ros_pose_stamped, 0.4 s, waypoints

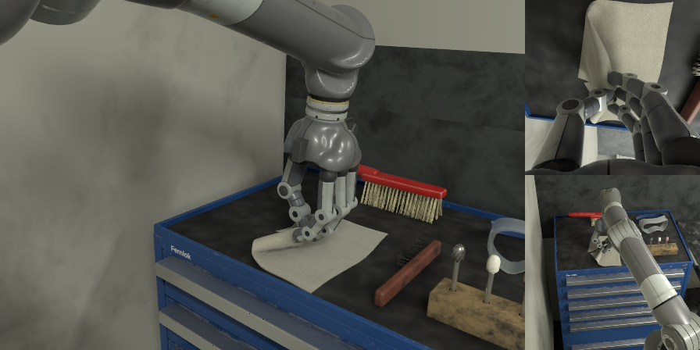R 226 -716 1005, 10 0 -100, -100 0 -10, 0, tips 0 -10 176, 30 2 176, 0 13 180, -30 1 176. Camera -162 -140 1321, 61 -72 -32, -76 -65 1
pose: {position: {x: 0.2258, y: -0.7164, z: 1.0046}, orientation: {x: -0.708, y: 0.705, z: -0.036, w: 0.035}}
gripper: {position: 0.0001}
thumb: {thumb_x: 0.0000, thumb_y: -0.0100, thumb_z: 0.1757}
index: {index_x: 0.0303, index_y: 0.0018, index_z: 0.1763}
middle: {middle_x: 0.0000, middle_y: 0.0134, middle_z: 0.1801}
ring: {ring_x: -0.0303, ring_y: 0.0015, ring_z: 0.1764}

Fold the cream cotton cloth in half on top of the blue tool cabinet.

pose: {position: {x: 0.2034, y: -0.7197, z: 1.0148}, orientation: {x: -0.703, y: 0.700, z: -0.086, w: 0.087}}
gripper: {position: 0.0000}
thumb: {thumb_x: 0.0000, thumb_y: -0.0005, thumb_z: 0.1713}
index: {index_x: 0.0303, index_y: 0.0016, index_z: 0.1763}
middle: {middle_x: 0.0000, middle_y: 0.0014, middle_z: 0.1762}
ring: {ring_x: -0.0303, ring_y: 0.0012, ring_z: 0.1763}
